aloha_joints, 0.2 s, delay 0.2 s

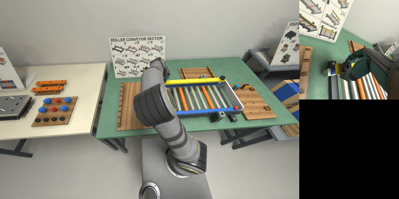R joints -67 33 -67 106 3 36 51, 522 20 939, -1 0 -100, 73 -69 -1, 36, tips 12 15 105, 20 63 105, 5 63 105. Torso joints 504. Base. Camera 11 154 1465, 57 -4 -82, -7 -100 0
[-1.168, 0.582, -1.178, 1.851, 0.060, 0.629, 0.889, 0.45, 0.012, 0.015, 0.105, 0.020, 0.063, 0.105, 0.005, 0.063, 0.105, 0.504, 0.000, 0.000, 0.000]

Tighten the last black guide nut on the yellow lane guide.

[-0.442, 0.211, -0.480, 1.984, 0.412, 0.358, -0.416, 0.45, 0.012, 0.015, 0.105, 0.020, 0.063, 0.105, 0.005, 0.063, 0.105, 0.504, 0.000, 0.000, 0.000]
